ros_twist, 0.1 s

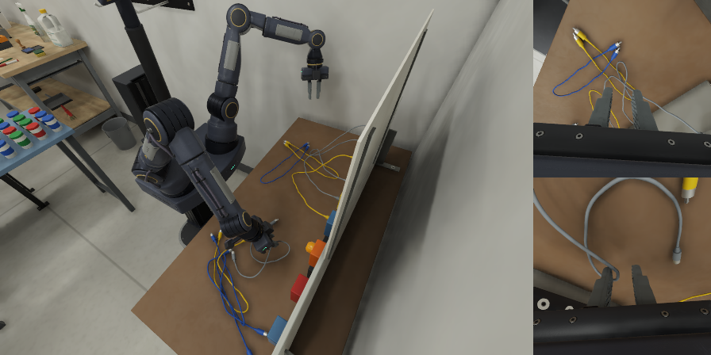R 529 -162 875, 26 38 -89, -84 55 0, 25. L 379 464 1057, 17 -25 -95, 83 55 0, 25. Base. Camera 753 -469 1652, -39 53 -76, 85 53 -6

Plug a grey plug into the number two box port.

right_twist: {linear: {x: -0.050, y: 0.112, z: 0.003}, angular: {x: 0.26, y: -0.17, z: 0.61}}
right_gripper: {position: 0.025}
left_twist: {linear: {x: 0.000, y: 0.000, z: 0.000}, angular: {x: 0.00, y: 0.00, z: 0.00}}
left_gripper: {position: 0.025}
cmd_vel: {linear: {x: 0.000, y: 0.000}, angular: {z: 0.00}}
